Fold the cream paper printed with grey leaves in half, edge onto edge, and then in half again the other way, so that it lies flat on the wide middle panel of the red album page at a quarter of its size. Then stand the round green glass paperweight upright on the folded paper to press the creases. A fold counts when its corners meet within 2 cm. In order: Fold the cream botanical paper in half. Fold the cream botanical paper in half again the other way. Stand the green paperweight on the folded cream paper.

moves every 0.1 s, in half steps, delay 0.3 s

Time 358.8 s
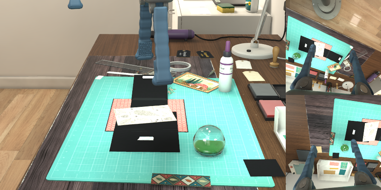C522 R503560423500600500479500598124e458490353 L454547518500600500479500598124e405491585

hold
L509508495500492500500
L524522488500478500500
L545540479500458500500
L564558470500440500500
L577568464500428500500
L583574460501424498500
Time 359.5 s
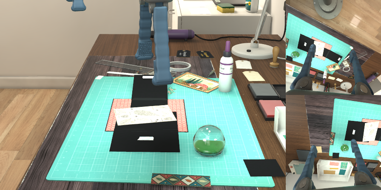C522 R503560423500600500479500598124e458490353 L456549517500600500472500596124e406492584

L585576461501422498500
L583576460501422498500
L585576461499422497500
L583576460499422497500
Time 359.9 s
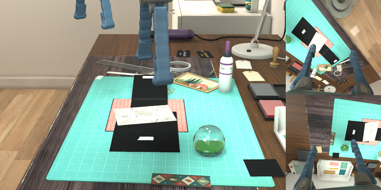C522 R503560423500600500479500598124e458490353 L469560511499600500436499577124e416498577

L585576461499420497500e549566433
L585576461501420498500e546566428
L580572463501426498500
L572564467502434496500
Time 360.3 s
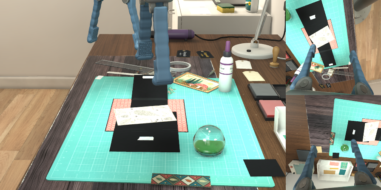C522 R503560423500600500479500598124e458490353 L483573504499600500409499541124e426508567

L559552472502446496500
L545540479502458496500
L531526487500472496500
L516514493
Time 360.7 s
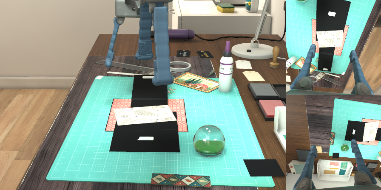C522 R503560423500600500479500598124e458490353 L496584498499600500400499500124e434517555

hold
hold
L500500500500500500500
hold
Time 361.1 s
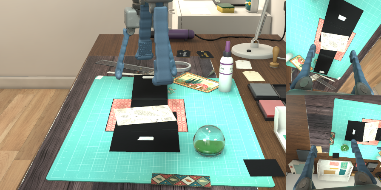C522 R503560424500600500479500598124e458490353 L500589495500600500401500484124e436521549

hold
L500520500500500500460
L497542501
L495572502
L493590501500498500500
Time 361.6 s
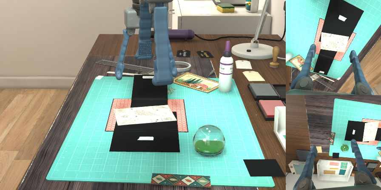C522 R503560423500600500479500598124e458490353 L501589495500600500401500484124e436522549

L493594501
L494586500e486554486
L496568498
L498550499
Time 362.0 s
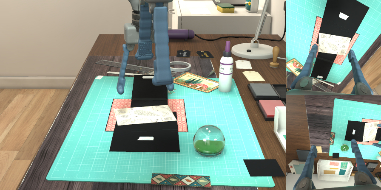C522 R503560423500600500479500598124e458490353 L500601495500600500401500483100e435527548

L500530500
hold
hold
hold
